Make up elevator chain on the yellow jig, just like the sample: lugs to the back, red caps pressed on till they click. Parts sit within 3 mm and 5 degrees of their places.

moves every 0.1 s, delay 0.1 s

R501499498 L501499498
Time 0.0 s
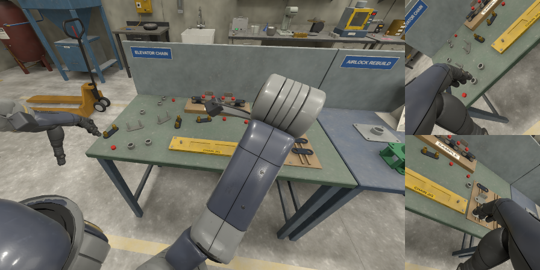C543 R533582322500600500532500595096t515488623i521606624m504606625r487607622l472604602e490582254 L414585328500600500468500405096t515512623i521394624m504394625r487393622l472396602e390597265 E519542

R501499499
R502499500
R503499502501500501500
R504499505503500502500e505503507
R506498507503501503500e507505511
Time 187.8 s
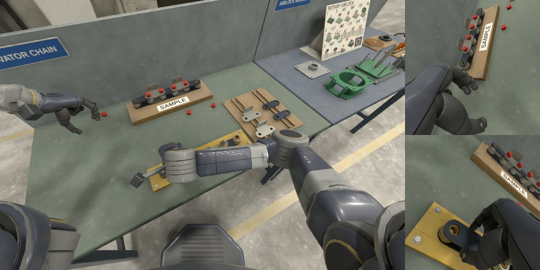C555 R473635310499600500455500589020t515522624i515569625m506545563r490542556l478542551e561598306 L410600330500600500457500410049t515485624i524421626m506421626r490460566l479461560e375563234 E500554

Rt499500500i500499500
Rt500498500i500501500
Rt500497500i500503500
Rt500496500i500504500
Rt500493500i500508500m500499503r500499502l500499501
R501500499t500495500m500499507r501497503l501497503
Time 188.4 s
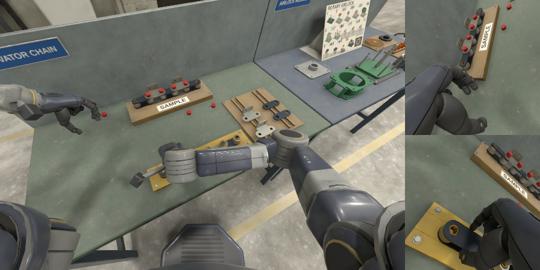C555 R473635310499600500455500589026t515518624i515573625m506545563r490542556l478542551e561598306 L410600330500600500457500410049t515485624i524421626m506421626r490460566l479461560e375563235 E500554

Rm500498507r500498506l501498505
Ri500502500m500499507r500499504l500499503
Rm500500505r500500503l500500502
Rr500500502l500500502
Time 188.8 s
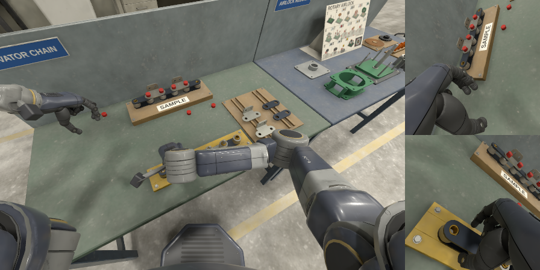C555 R473635310499600500455500589031t515514624i515579625m506543570r490540561l478539555e561598306 L410600330500600500457500410049t515485624i524421626m506421626r490460566l479461560e375563234 E500554

Rr500500502
Rm500500501r500500502
Rr500500502l501500502
R502496500r500500502
R503489501r500500502e501493504
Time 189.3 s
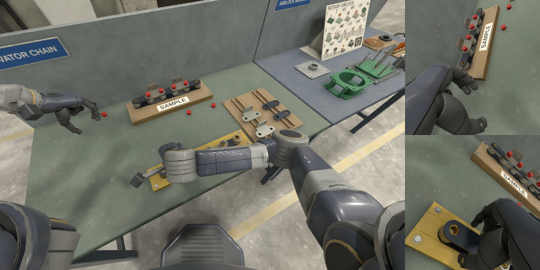C555 R473635310499600500455500589032t515514624i515579625m506543574r490540564l478539558e561598306 L410600330500600500457500410049t515485624i524421626m506421626r490460566l479461560e375563235 E500554

R507484504l500500501e506490506
R514481509
R524482516
R534486524
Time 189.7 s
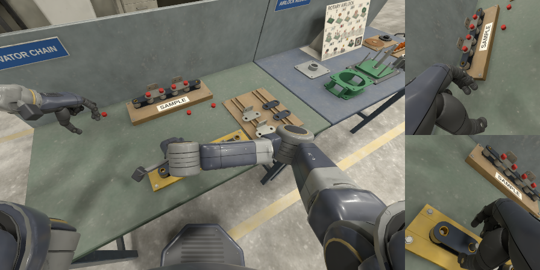C555 R476629312499600500455500589032t515514624i515579625m506543574r490540566l479539559e563595308 L410600330500600500457500410049t515485624i524421626m506421626r490460566l479461560e375563235 E500554

R540490529e545494491
R543494530e546494487
R543497530e543497482
R543499531e539497480
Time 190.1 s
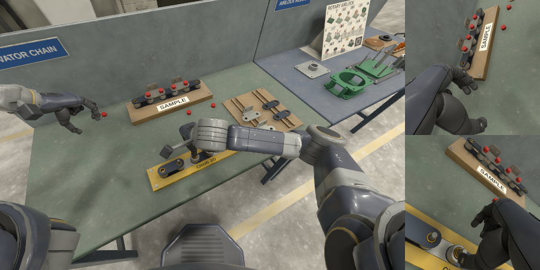C555 R492624324499600500455500589032t515514624i515579625m506543574r490540566l479539559e581592304 L409600330500600500457500410049t515485624i524421626m506421626r490460566l479461560e374563234 E500554

R543500531
R543499531
R543499531
R543499531e524494482
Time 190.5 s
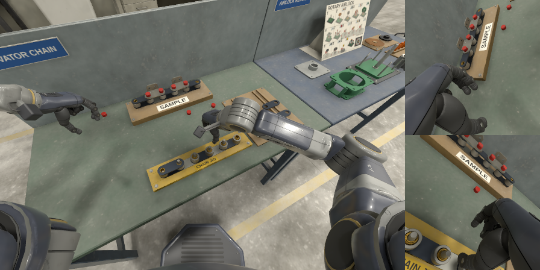C555 R513624340499600500455500589032t515514624i515579625m506543574r490540566l479539559e600591292 L409600330500600500457500410049t515485624i524421626m506421626r490460566l479461560e374563234 E500554

R543500531e520493484
R543499531e516494486
R542499531e513495489
R542500531e510495492
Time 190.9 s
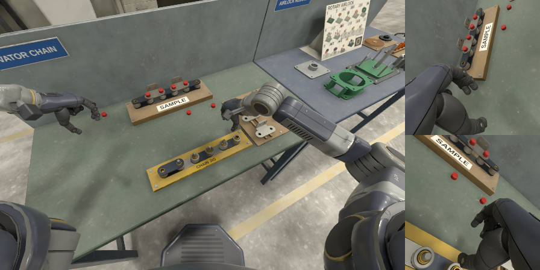C555 R529624353499600499455500589032t515514624i515579625m506543574r490540566l479539559e606589287 L409600330500600500457500410049t515485624i524421626m506421626r490460566l479461560e374563234 E500554

R543500531e507495495
R543499530e505494497
R543499530
R542499531
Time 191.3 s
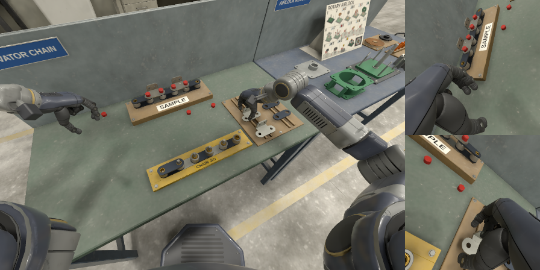C555 R550624369499600499455500589032t515514624i515579625m506543574r490540566l479539559e610586285 L409600330500600500457500410049t515485624i524421626m506421626r490460566l479461560e374563234 E500554

R542500531
R542500531
R542500530e493491514
R542502530e491489516
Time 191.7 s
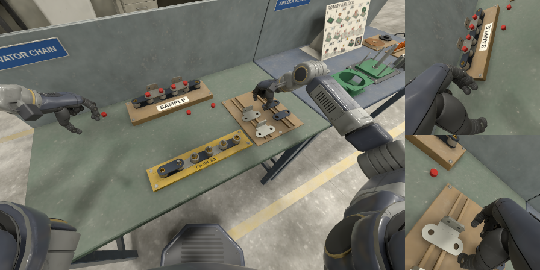C555 R568624383499600499455500589032t515514624i515579625m506543574r490540566l479539559e608583289 L409600330500600500457500410049t515485624i524421626m506421626r490460566l479461560e374563234 E500554

R539504528
R533507524501500499500
R524509517
R514510509
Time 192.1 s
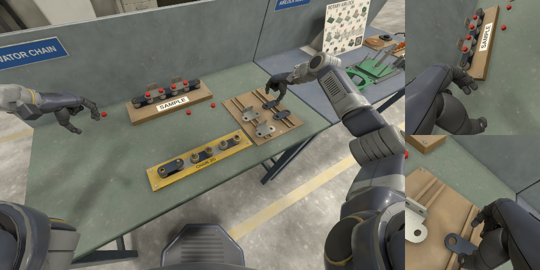C555 R583626394499600499454500589032t515514624i515579625m506543574r490540566l479539559e603580295 L409599330500600500457500410049t515485624i524421626m506421626r490460566l479461560e374563234 E500554

R507509503
hold
hold
hold
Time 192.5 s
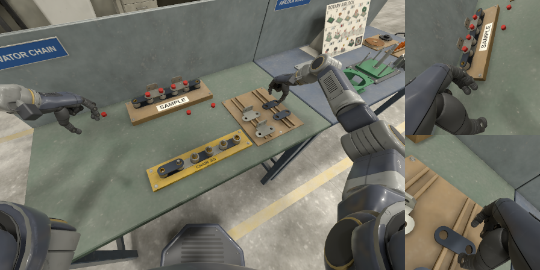C555 R587630396500600500454500589032t515514624i515579625m506543574r490540566l479539559e600580297 L409599330500600500457500410049t515485624i524421626m506421626r490460566l479461560e374563234 E500554

hold
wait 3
R499499498
hold
R500500499
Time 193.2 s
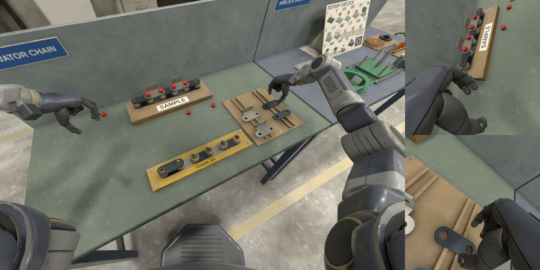C555 R586630396500600500454500589032t515514624i515579625m506543574r490540566l479539559e600581297 L409599330500600500457500410049t515485624i524421626m506421626r490460566l479461560e374563234 E500554

hold
R500500499
R500505499
R500512498
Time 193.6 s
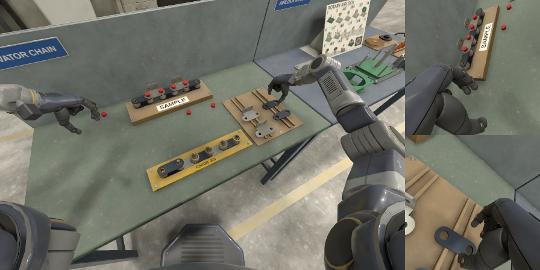C555 R586630396500600500454500589032t515514624i515579625m506543574r490540566l479539559e600581297 L409599330500600500457500410049t515485624i524421626m506421626r490460566l479461560e374563234 E500554

R500519498
R500522498
R500519499
R500513499
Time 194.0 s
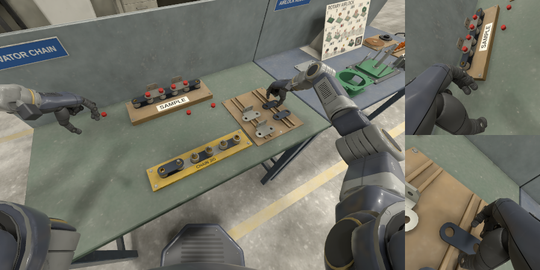C555 R586637396500600500454500589032t515514624i515579625m506543574r490540566l479539559e599584297 L409599330500600500457500410049t515485624i524421626m506421626r490460566l479461560e374563234 E500554

hold
hold
R500499499
hold
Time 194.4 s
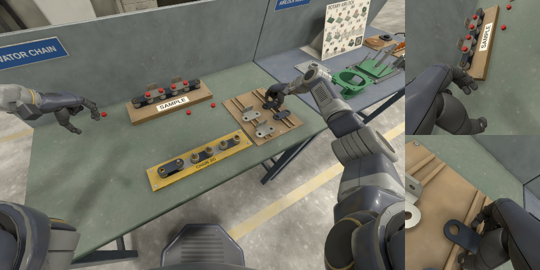C555 R586641396500600500454500589032t515514624i515579625m506543574r490540566l479539559e598586297 L409599330500600500457500410049t515485624i524421626m506421626r490460566l479461560e374563234 E500554

Rt500504500i500496500
Rt500505500i500495500
Rt500505500i500495500
Rt500504500i500495500
Rt500504500i500495500
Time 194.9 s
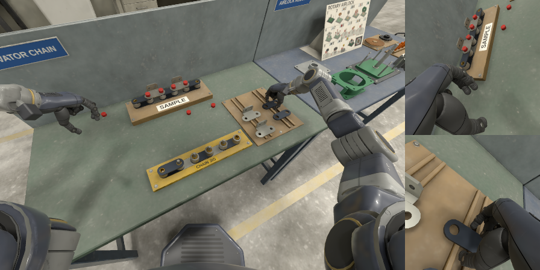C555 R586641396500600500454500589026t515518624i515575625m506543574r490540566l479539559e598586297 L409599330500600500457500410049t515485624i524421626m506421626r490460566l479461560e374563234 E500554

Rt500504500i500495500
Rt500504500i500495500
Rt500499500i500495500
Rt501503499i501496499
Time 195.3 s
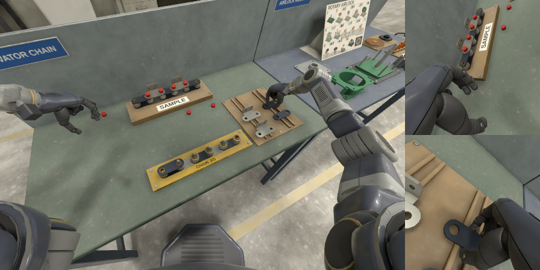C555 R586641396500600500454500589020t515522625i515570626m506543574r490540566l479539559e598586297 L409599330500600500457500410049t515485624i524421626m506421626r490460566l479461560e374563234 E500554

Rt500508498i501492498m500500498r500501498l500500498
Rt501514497i502490497m500500497r500500497l501500497
Rm500500497
Ri501490498m500500497r500500497l501501497
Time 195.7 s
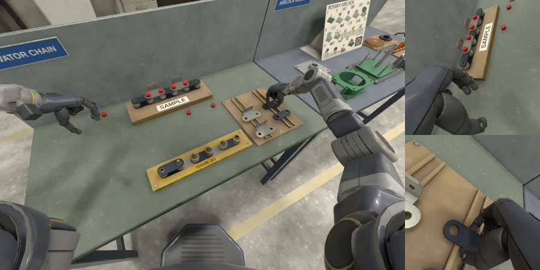C555 R586641396500600500454500589019t515522624i516569625m507543571r490540564l479539557e598586297 L409599330500600500457500410049t515485624i524421626m506421626r490460566l479461560e374563234 E500554

Rm500500497r500500497
Ri501489498m500500497l500500498
R500498499t501511498m500500497r500500497l500500498
R500493498
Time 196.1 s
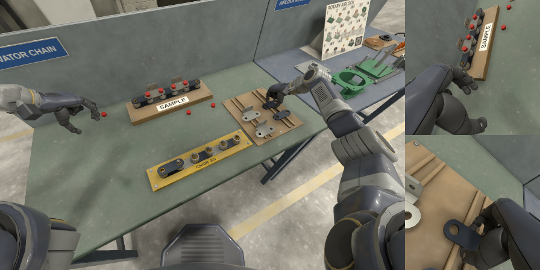C555 R586641396500600500454500589018t515523624i515569625m507544568r490540560l479540554e598586297 L409599330500600500457500410049t515485624i524421626m506421626r490460566l479461560e374563234 E500554

R500485498t501509499i501490498m500500497r500501497l500501498
R497476495i501491498m500500497l500501498e509489498
R491471491m500500497r500501498
R484471486m500501498l500501499
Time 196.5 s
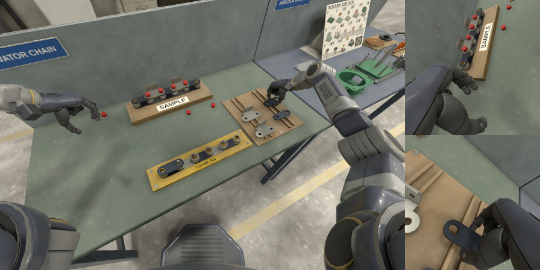C555 R585634395500600500454500589019t515522624i515569626m507544565r490541558l479541552e600584296 L409600330500600500457500410049t515485624i524421626m506421626r490460566l479461560e374563234 E500554

R478474480r499501499l500501499
R470480473i501492498m500501499
R464486468r500501499e514501484
R461492466
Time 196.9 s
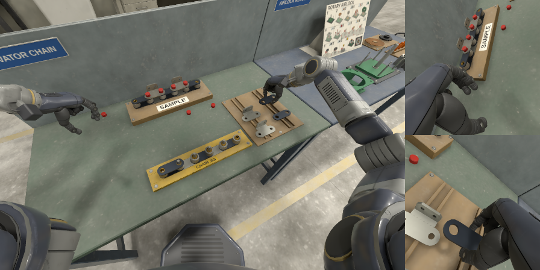C555 R574624386500600500455500589019t515522624i515569625m507545563r490542557l478542551e607583290 L409600330500600500457500410049t515485624i524421626m506421626r490460566l479461560e374563234 E500554

R460496466
R459498465
R459499465e502504495
R459499465499500500500e500503498
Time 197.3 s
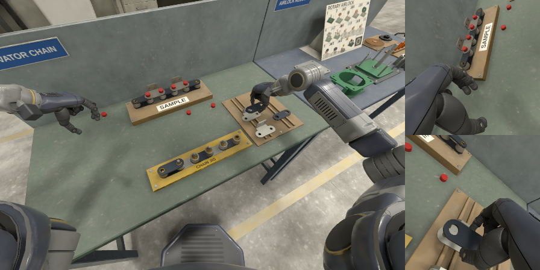C555 R554623369500600500455500589019t515523624i515569625m507545563r490542556l478542551e611585283 L409600330500600500457500410049t515485624i524421626m506421626r490460566l479461560e374563234 E500554

R459499465e497504501
R459500466e495504504
R460500466e494504506
R460499465e491505509
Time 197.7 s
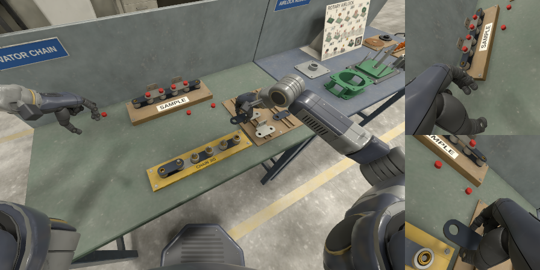C555 R538623356500600500455500589019t515523624i515569625m507545563r490542556l478542551e610587284 L409600330500600500457500410049t515485624i524421626m506421626r490460566l479461560e374563234 E500554

R460499465e488505512
R460499465499501500500e484504516
R460500465e480504519
R460502466e477505520
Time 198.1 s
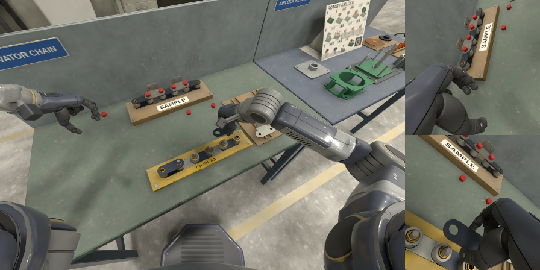C555 R520623341500600499456501590019t515523624i515569625m507545563r490542556l478542551e605589289 L409600330500600500457500410049t515485624i524421626m506421626r490460566l479461560e374563234 E500554

R462503467e475506520
R468505471e476506517
R474507477e478506513
R483509485
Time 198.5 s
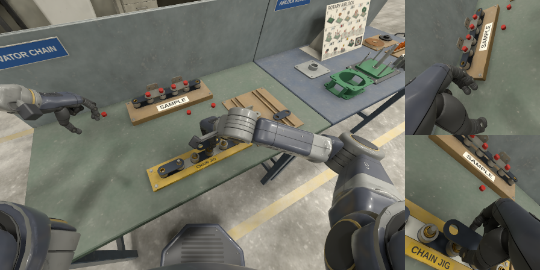C555 R505625328500600499456501590019t515523624i515569625m507545563r490542556l478542551e595591297 L409600330500600500457500410049t515485624i524421626m506421626r490460566l479461560e375563234 E500554

R492509491
R498505496
hold
hold
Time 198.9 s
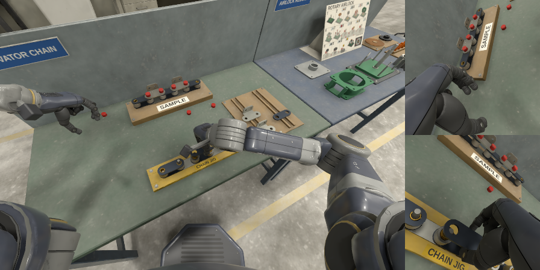C555 R501628325500600499455501590019t515523624i515569625m507545563r490542556l478542551e590594298 L409600330500600500457500410049t515485624i524421626m506421626r490460566l479461560e374563234 E500554

hold
hold
hold
R502499500
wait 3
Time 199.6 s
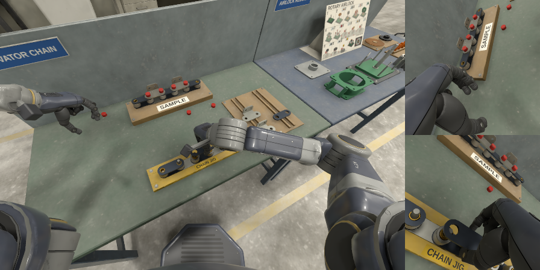C555 R501628325500600499456501590019t515523624i515569625m507545563r490542556l478542551e590594298 L409600330500600500457500410049t515485624i524421626m506421626r490460566l479461560e374563234 E500554

R501500498500499501500t500508498r499501500
R501500498501498502500
R501500498501498502500
R502501498501498502500
R502504498
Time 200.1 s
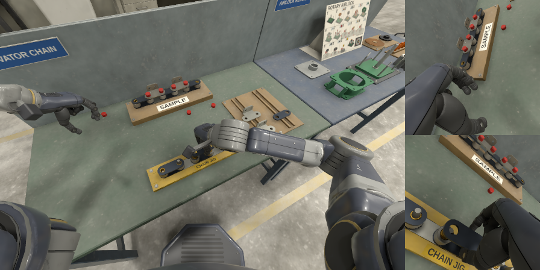C555 R501628325498600500454499589019t515522624i515569625m507545563r490543556l478542551e592594297 L409600330500600500457500410049t515485624i524421626m506421626r490460566l479461560e374563234 E500554

R501507499
R501510499
R501511499
R501510499
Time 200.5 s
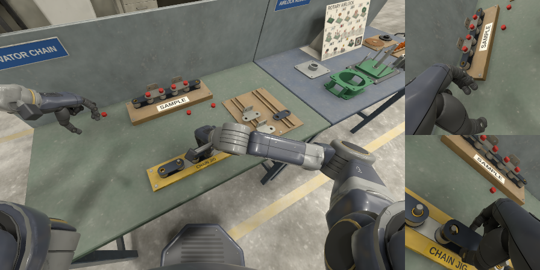C555 R502632325497600500453499588019t515522624i515569625m507545563r490543556l478542551e593597294 L409600330500600500457500410049t515485624i524421626m506421626r490460566l479461560e375563234 E500554

R501507499
hold
R501502499
hold
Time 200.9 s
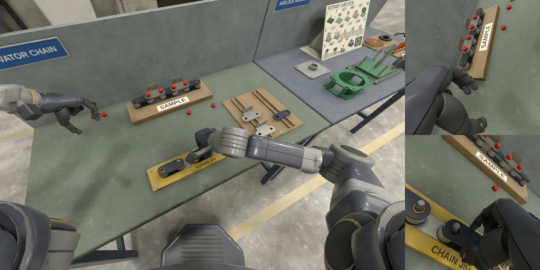C555 R502634325497600500453498588019t515523624i515569625m507545563r490543556l478542551e593598294 L409600330500600500457500410049t515485624i524421626m506421626r490460566l479461560e374563235 E500554

hold
R501498499
R501495499
hold
R500497499
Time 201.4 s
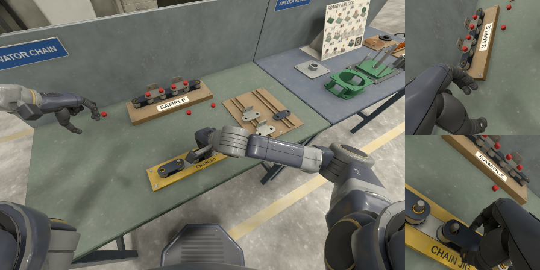C555 R502633325497600500453499588019t515522624i515569625m507545563r490543556l478542551e593598294 L409600330500600500457500410049t515485624i524421626m506421626r490460566l479461560e374563235 E500554

hold
hold
R501499498
R500500498501501501500e500498501
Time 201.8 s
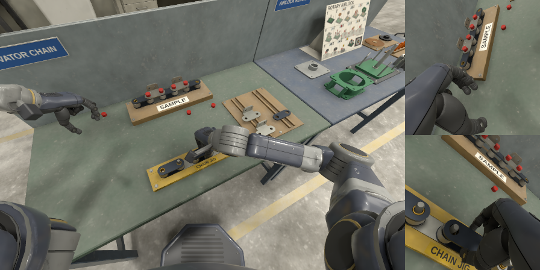C555 R501633325497600500453499588019t515522624i515569625m507545563r490543556l478542551e593597294 L409600330500600500457500410049t515485624i524421626m506421626r490460566l479461560e374563234 E500554

R500501498
R500502499
hold
R501501499
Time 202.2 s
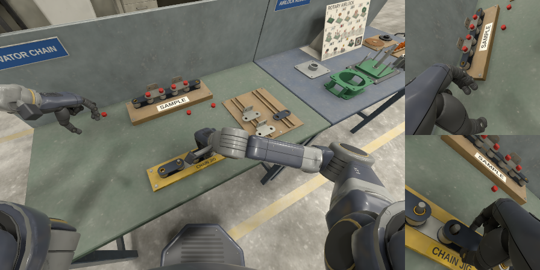C555 R501634325497600501453498588019t515522624i515569625m507545563r490543556l478542551e593597294 L409600330500600500457500410049t515485624i524421626m506421626r490460566l479461560e374563234 E500554

R501500499
hold
hold
R501500498
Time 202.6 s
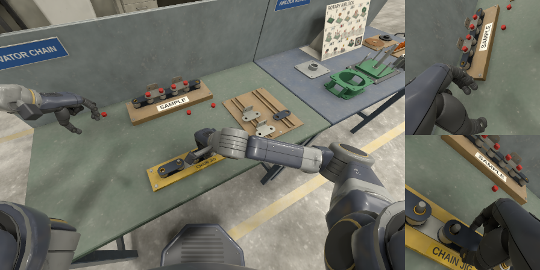C555 R501634325497600501453498588019t515522624i515569625m507545563r490543556l478542551e593597294 L409600330500600500457500410049t515485624i524421626m506421626r490460566l479461560e374563234 E500554

hold
hold
R502499500
hold
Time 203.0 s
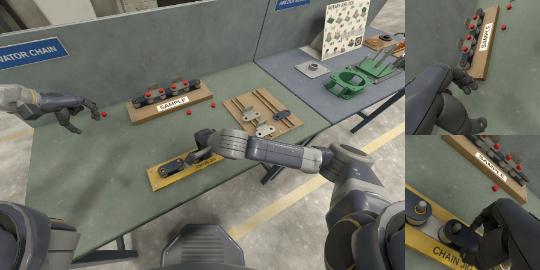C555 R501634324497600501453498588019t515522624i515569625m507545563r490543556l478542551e593598294 L409600330500600500457500410049t515485624i524421626m506421626r490460566l479461560e374563234 E500554

R501500500
hold
R500500499
hold
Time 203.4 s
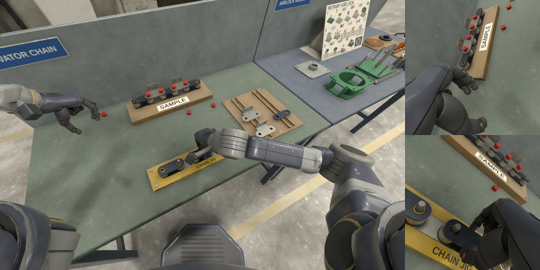C555 R501634325497600501453498588019t515522624i515569625m507545563r490543556l478542551e593598294 L409600330500600500457500410049t515485624i524421626m506421626r490460566l479461560e374563234 E500554

R501500498
hold
R501499499
hold
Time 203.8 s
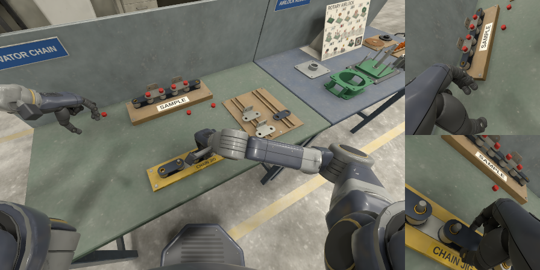C555 R501635324497600501453498588019t515522624i515569625m507545563r490543556l478542551e593598293 L409600330500600500457500410049t515485624i524421626m506421626r490460566l479461560e374563234 E500554

Rt501506499i501494499
Rt500502500i500498500
Rt500499500i500501500
Rt500498500i500502500
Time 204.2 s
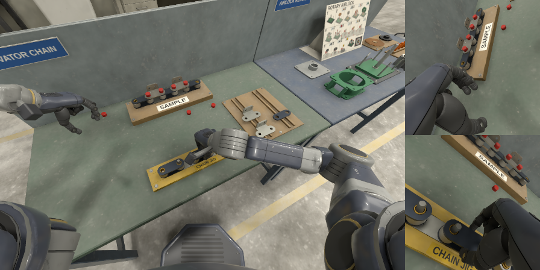C555 R501635325497600501453498588020t515522624i515570626m507545563r490543556l478542551e593598294 L409600330500600500457500410049t515485624i524421626m506421626r490460566l479461560e374563234 E500554

Rt500497500i500503500
Rt500496500i500504500
R501500499t500494500i500508500m500499505r500499502l500498504
Rm500498507r500498506l500499503
